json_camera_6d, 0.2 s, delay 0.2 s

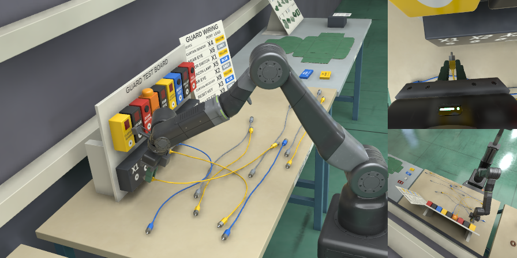R -142 155 1524, -24 78 58, 42 -46 78, 15. Base. Camera 914, -10 -88 -46
{"arm": {"position": [-0.142, 0.155, 1.524], "rotation": [-0.878, -0.430, 0.212, 0.416, -0.463, 0.783], "gripper": 0.015}, "base": [0.000, 0.000, 0.000]}

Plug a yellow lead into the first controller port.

{"arm": {"position": [-0.144, 0.155, 1.527], "rotation": [-0.877, -0.433, 0.210, 0.415, -0.459, 0.786], "gripper": 0.000}, "base": [0.000, 0.000, 0.000]}
